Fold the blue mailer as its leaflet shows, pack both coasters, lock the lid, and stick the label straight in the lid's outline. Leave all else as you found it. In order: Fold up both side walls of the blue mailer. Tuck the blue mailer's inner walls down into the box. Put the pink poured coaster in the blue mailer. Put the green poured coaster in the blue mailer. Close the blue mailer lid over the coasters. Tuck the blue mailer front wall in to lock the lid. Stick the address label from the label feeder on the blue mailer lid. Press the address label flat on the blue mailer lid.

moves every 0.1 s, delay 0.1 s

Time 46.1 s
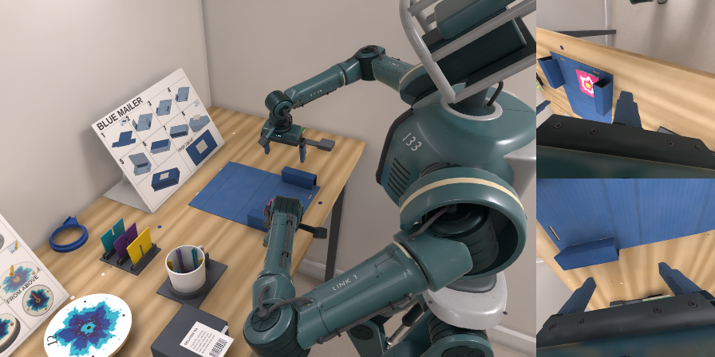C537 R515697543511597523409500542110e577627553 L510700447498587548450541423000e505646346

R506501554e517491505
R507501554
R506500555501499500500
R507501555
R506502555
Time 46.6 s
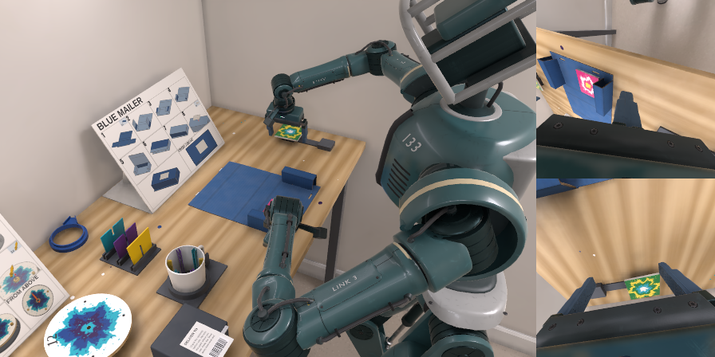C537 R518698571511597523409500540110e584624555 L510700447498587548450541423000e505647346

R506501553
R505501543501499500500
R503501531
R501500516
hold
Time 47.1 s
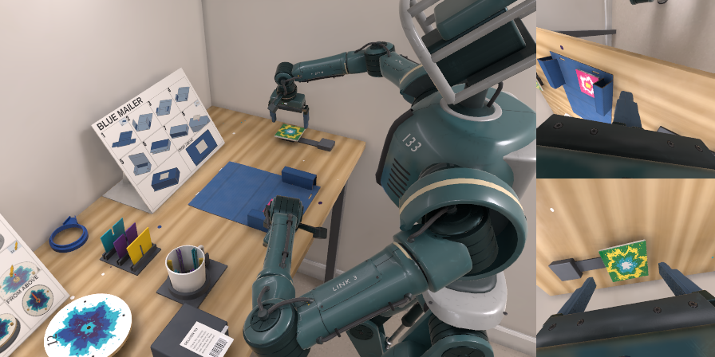C537 R521698593511597523408500540110e583625555 L510700447498587548450541423000e505647346

R500500500
hold
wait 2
R500513501
R500525502
R500524502
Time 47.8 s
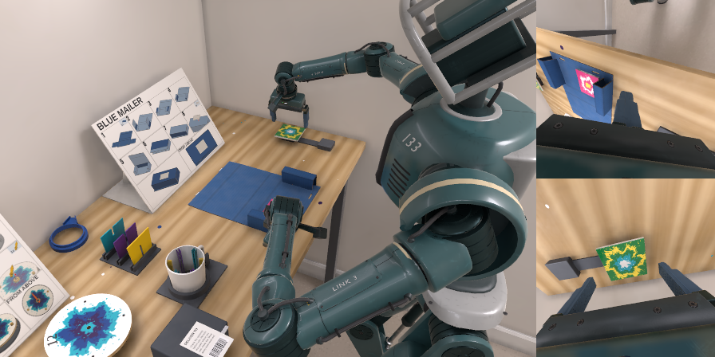C537 R521700594510597524408500540110e583626555 L510700447498587548450541423000e505647346

R500515501
R500509500500501501500
R500509499
R500506500500500500500
hold
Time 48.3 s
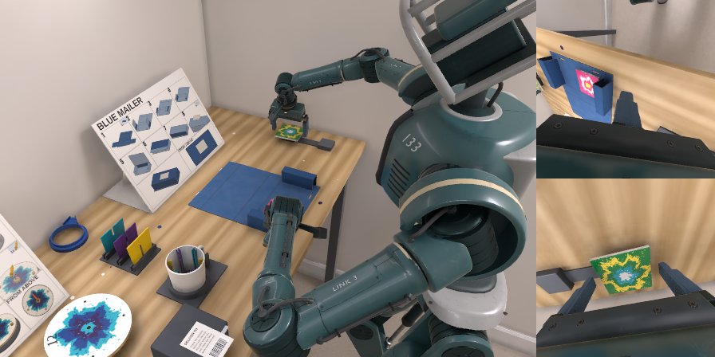C537 R521709594510597524409500540110e580629554 L510700447498587548450541423000e505647346

hold
R500500500500500500460
R500500500500500500460
R500500500500500500460
R500500500500500500460
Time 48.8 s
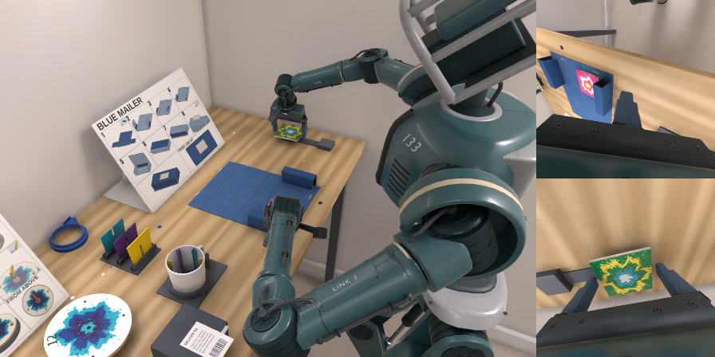C537 R521709594510597524408500540097e580629554 L510700447498587548450541423000e505647346

R500499500500500500460
R500500500500500500490
R500500500500500500490
R500500500500500500490
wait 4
R500484500
R500470496500501500500
R499467481
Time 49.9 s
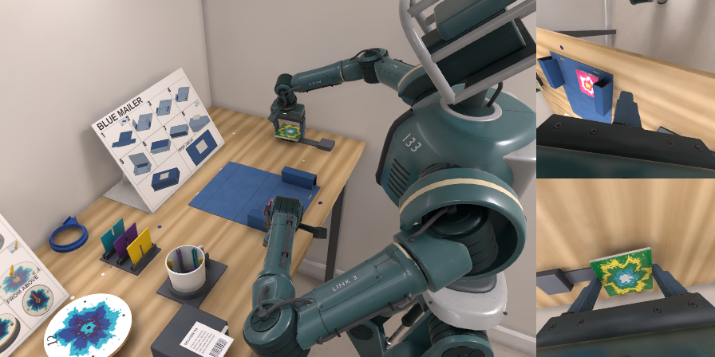C537 R521708594511597524408500540087e581629554 L509700447498588548450541423000e505647346

R498475464
R498486452
R499495447
R499500445499501500500
R499501445e498497500
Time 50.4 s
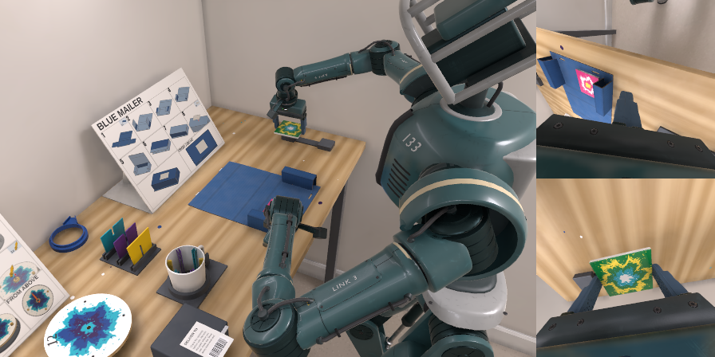C537 R521697576510596524409500541087e587624556 L510700447498587548450541423000e505647346

R498501445499501500500
R498501445
R499501445
R499500445
R499500445499501500500
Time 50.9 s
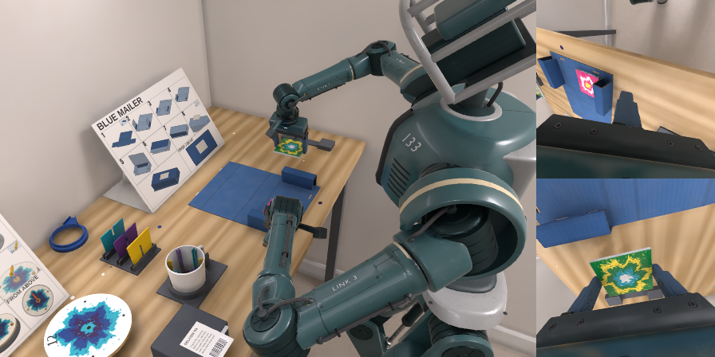C537 R520697548511597524409500542087e584624555 L509700447498587548450541423000e505647346

R499500445
R499501446
R499505448
R499518457500501500500
R500531469
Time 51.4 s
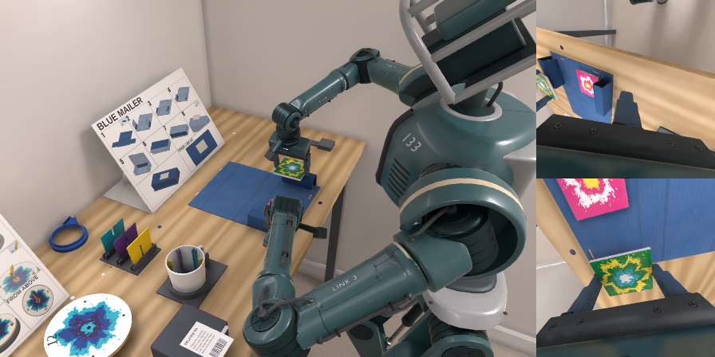C537 R519698519511597524410500543087e571629551 L510700447498588548450541423000e505647346

R500535484499501500500e487513491
R500530494
R500520500
R501512500500500500515
hold
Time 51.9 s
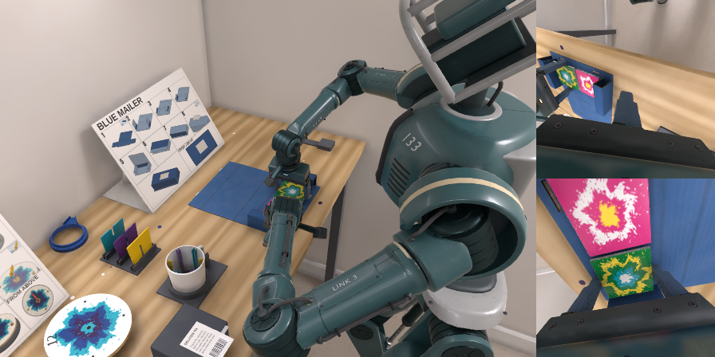C537 R519713511511597523410500544087e565636547 L510700447498587548450541423000e505646346

R500503501
hold
hold
hold
R498485501498500501508 L501499510
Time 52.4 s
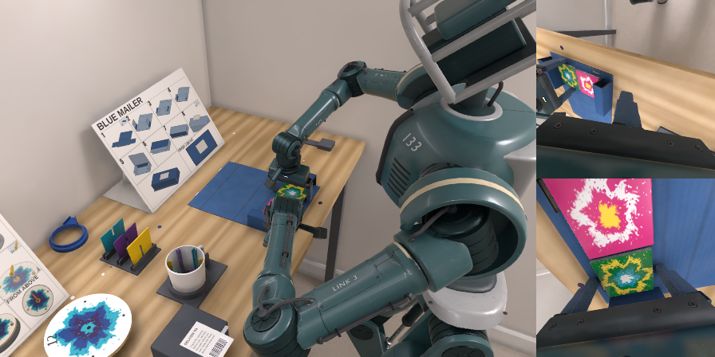C537 R519714511511597523410500544102e565636547 L510700447498587548450541423000e505647346

R493471502495500501500 L502498521e494499522
R476474508494500502500 L502497530
R459487515494500502500 L502497534
R449497519495500501500 L502497536
R447502520495500501500 L502496536
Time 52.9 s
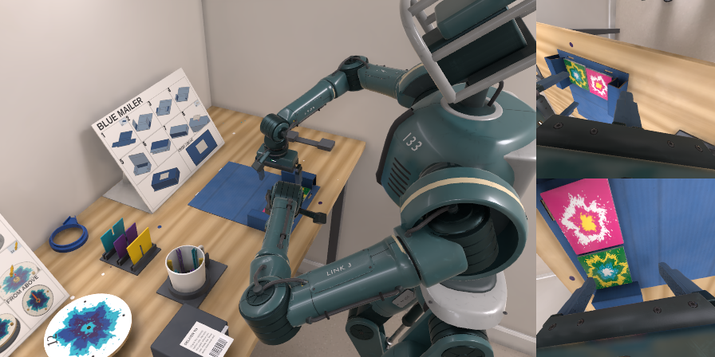C537 R507704515508599515410501544110e565632548 L510699460498588548450541423000e503647357

R446504520495500502500 L503496535
R447504520495500503500 L503496535
R447503520495500503500 L502496535500501500500e501496535
R449504520495500503500 L502496534e502495534
R457504516495500503500 L502497534e505498533
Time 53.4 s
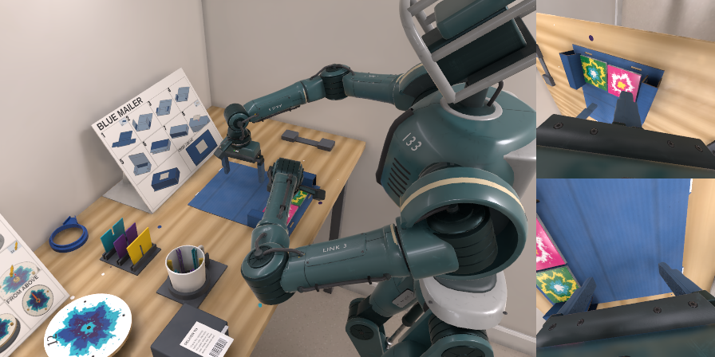C537 R480706526506600505410503544110e550634538 L512697479498588548450541424000e503647376

R468503511495500502500 L502499534e507499533
R482501506497500502500 L500508530e509501529
L498517524
L496521514
L496518506
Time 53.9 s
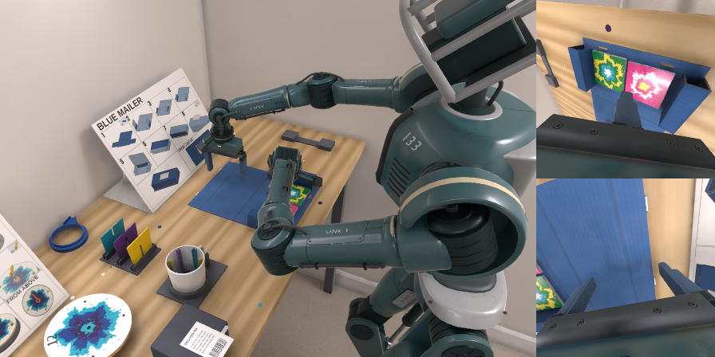C537 R468706530503600498410503544110e540636527 L512701494498588548450541424000e507647392

L497512501
hold
hold
hold
hold
R499512501499501499500 L499509500
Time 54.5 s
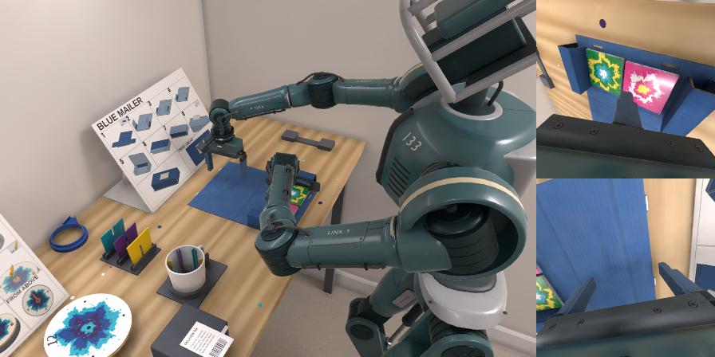C537 R468707530503600499410503544110e540636528 L511705495498588548450541424000e508650394

R498522501499501498500 L498519500
R499524500 L498522500
R501516499 L499516500
R504507498 L500509500
R507506497
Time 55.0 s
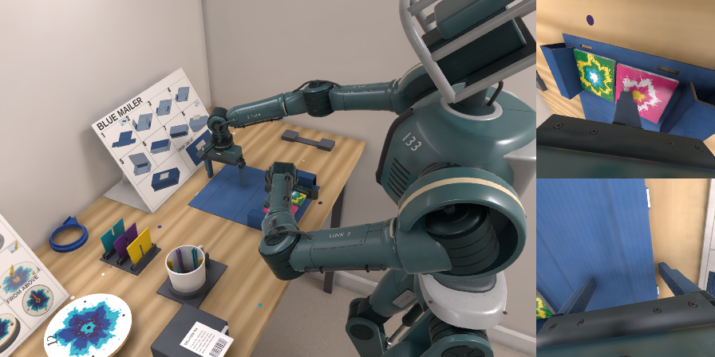C537 R468714530504600498411504545110e538639522 L510712494498587549450541424000e510653394

R508504497
R507502497
R505496498
R504488499
R505476497
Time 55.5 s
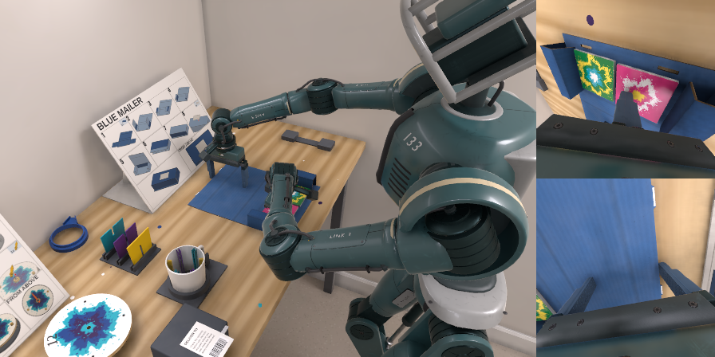C537 R469713529503600499411503545110e540639526 L510712494498587549450541424000e510653394

R508467496
R512463494
R514468493
R504496498
R492526504
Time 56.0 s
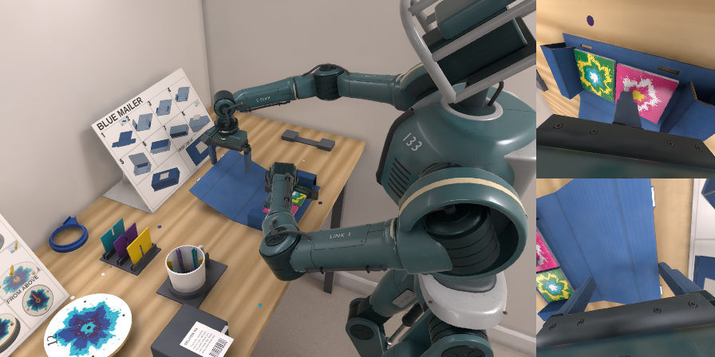C537 R473698528503600499411503545110e545632534 L510712494498587549450541424000e510653394

R487543506
R490541505
R494530503
R498519501
R500509500
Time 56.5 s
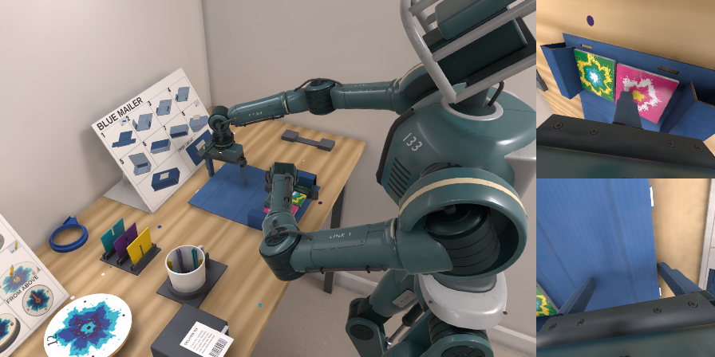C537 R469713530505600498411505545110e538639523 L510712494498587549450541424000e510653394

hold
hold
hold
R504504499
R507501497
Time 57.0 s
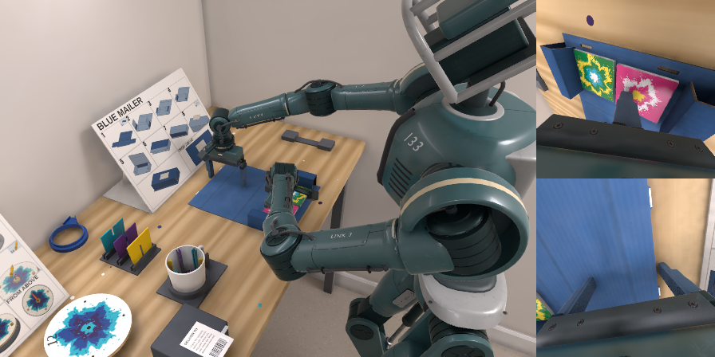C537 R468714530503600499411503545109e539639523 L510712494498587549449541424000e510653394

R507500497
R505498497
R504494498
R504488498
R506481497
